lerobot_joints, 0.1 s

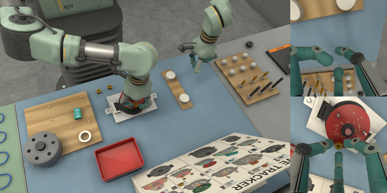R joints 102 -1 -105 72 -103 96 129, 524 72 69, 0 0 -100, -4 100 0, 24, tips 0 -20 146, 17 10 146, -17 10 147. L joints 98 63 -94 107 -123 113 -153, 459 358 80, 0 0 -100, -94 -34 -1, 9, tips 0 0 147, 16 -10 108, -16 -10 109. Torso joints 252. Base. Camera 845 -93 721, -44 27 -86, 40 91 8
{"right_j1.pos": 102.3, "right_j2.pos": -1.5, "right_j3.pos": -104.7, "right_j4.pos": 71.6, "right_j5.pos": -102.6, "right_j6.pos": 95.8, "right_j7.pos": 129.0, "right_grip.pos": 17, "right_thumb_x.pos": 0.0, "right_thumb_y.pos": -19.9, "right_thumb_z.pos": 146.1, "right_index_x.pos": 17.4, "right_index_y.pos": 9.7, "right_index_z.pos": 146.3, "right_middle_x.pos": -17.2, "right_middle_y.pos": 10.2, "right_middle_z.pos": 146.6, "left_j1.pos": 98.5, "left_j2.pos": 62.6, "left_j3.pos": -93.7, "left_j4.pos": 106.9, "left_j5.pos": -122.8, "left_j6.pos": 112.9, "left_j7.pos": -152.6, "left_grip.pos": 7, "left_thumb_x.pos": 0.0, "left_thumb_y.pos": -0.2, "left_thumb_z.pos": 146.8, "left_index_x.pos": 16.4, "left_index_y.pos": -9.7, "left_index_z.pos": 108.4, "left_middle_x.pos": -16.3, "left_middle_y.pos": -9.6, "left_middle_z.pos": 108.5, "t1.pos": 252.5, "forward.pos": 0.0, "left.pos": 0.0, "turn_left.pos": 0.0}

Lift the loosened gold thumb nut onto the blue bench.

{"right_j1.pos": 100.7, "right_j2.pos": -1.0, "right_j3.pos": -103.3, "right_j4.pos": 71.9, "right_j5.pos": -104.9, "right_j6.pos": 96.5, "right_j7.pos": 157.7, "right_grip.pos": 17, "right_thumb_x.pos": 0.0, "right_thumb_y.pos": -19.4, "right_thumb_z.pos": 146.1, "right_index_x.pos": 17.5, "right_index_y.pos": 9.7, "right_index_z.pos": 146.2, "right_middle_x.pos": -17.1, "right_middle_y.pos": 10.1, "right_middle_z.pos": 146.7, "left_j1.pos": 98.5, "left_j2.pos": 62.6, "left_j3.pos": -93.7, "left_j4.pos": 106.9, "left_j5.pos": -122.8, "left_j6.pos": 112.9, "left_j7.pos": -152.6, "left_grip.pos": 7, "left_thumb_x.pos": 0.0, "left_thumb_y.pos": -0.6, "left_thumb_z.pos": 146.8, "left_index_x.pos": 16.5, "left_index_y.pos": -9.8, "left_index_z.pos": 108.7, "left_middle_x.pos": -16.5, "left_middle_y.pos": -9.8, "left_middle_z.pos": 109.3, "t1.pos": 252.5, "forward.pos": 0.1, "left.pos": -0.1, "turn_left.pos": 0.0}
